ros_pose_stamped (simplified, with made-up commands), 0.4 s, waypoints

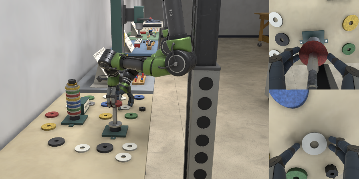R 299 -300 16, 0 0 -100, -62 -79 0, 75, tips 0 -47 145, 12 46 146, -12 45 146. L 305 43 165, 0 0 -100, -15 -99 0, 70, tips 0 42 145, 12 -44 147, -12 -45 147. Base. Camera 82 1358 631, 9 -95 -29, -100 -9 -1
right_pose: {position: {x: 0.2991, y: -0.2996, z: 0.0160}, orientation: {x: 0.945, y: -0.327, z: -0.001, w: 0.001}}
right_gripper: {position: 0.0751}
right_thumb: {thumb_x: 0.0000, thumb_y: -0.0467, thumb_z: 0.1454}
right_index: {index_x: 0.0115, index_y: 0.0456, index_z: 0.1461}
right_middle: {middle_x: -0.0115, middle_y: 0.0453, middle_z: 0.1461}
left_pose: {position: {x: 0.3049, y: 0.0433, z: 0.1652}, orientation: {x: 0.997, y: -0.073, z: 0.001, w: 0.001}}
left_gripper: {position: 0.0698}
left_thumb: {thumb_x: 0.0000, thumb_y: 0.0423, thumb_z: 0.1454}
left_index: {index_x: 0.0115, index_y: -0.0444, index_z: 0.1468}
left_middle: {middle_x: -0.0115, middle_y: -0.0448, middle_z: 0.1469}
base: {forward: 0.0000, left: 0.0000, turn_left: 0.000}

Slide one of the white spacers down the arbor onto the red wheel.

right_pose: {position: {x: 0.2984, y: -0.2991, z: 0.0141}, orientation: {x: 0.945, y: -0.327, z: -0.003, w: -0.001}}
right_gripper: {position: 0.0447}
right_thumb: {thumb_x: 0.0000, thumb_y: -0.0265, thumb_z: 0.1429}
right_index: {index_x: 0.0115, index_y: 0.0268, index_z: 0.1451}
right_middle: {middle_x: -0.0115, middle_y: 0.0261, middle_z: 0.1452}
left_pose: {position: {x: 0.3046, y: 0.0433, z: 0.1649}, orientation: {x: 0.997, y: -0.073, z: 0.001, w: 0.001}}
left_gripper: {position: 0.0853}
left_thumb: {thumb_x: 0.0000, thumb_y: 0.0535, thumb_z: 0.1453}
left_index: {index_x: 0.0115, index_y: -0.0531, index_z: 0.1469}
left_middle: {middle_x: -0.0115, middle_y: -0.0534, middle_z: 0.1469}
base: {forward: -0.0002, left: 0.0000, turn_left: 0.000}
